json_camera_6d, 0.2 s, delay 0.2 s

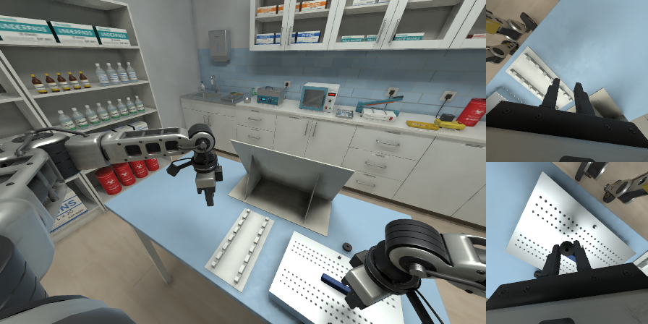R 251 298 354, 0 83 56, -96 16 -24, 25. L -104 115 519, 0 84 55, -14 -54 83, 29. Base. Camera 539, 0 -83 -55
{"right": {"position": [0.251, 0.298, 0.354], "rotation": [0.294, 0.531, -0.795, -0.956, 0.164, -0.243], "gripper": 0.025}, "left": {"position": [-0.104, 0.115, 0.519], "rotation": [-0.991, 0.074, -0.113, -0.135, -0.544, 0.828], "gripper": 0.029}, "base": [0.000, 0.000, 0.000]}

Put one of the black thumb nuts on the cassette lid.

{"right": {"position": [0.197, 0.326, 0.337], "rotation": [0.555, 0.460, -0.693, -0.832, 0.306, -0.463], "gripper": 0.017}, "left": {"position": [-0.105, 0.115, 0.519], "rotation": [-0.991, 0.074, -0.113, -0.135, -0.544, 0.828], "gripper": 0.029}, "base": [0.000, 0.000, 0.000]}
